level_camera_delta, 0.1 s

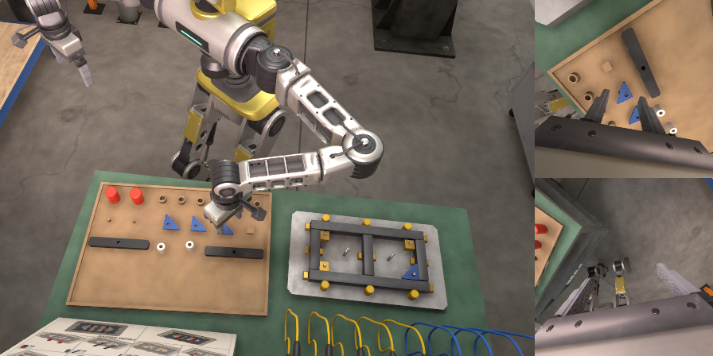R -462 806 804, 0 100 0, -75 0 66, 110. L -44 947 442, 0 100 0, -70 0 -72, 50. Base. Camera 1032, 5 85 52, 100 -6 0

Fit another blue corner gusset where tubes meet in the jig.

R500500500 L482516504500507501501 B500500500
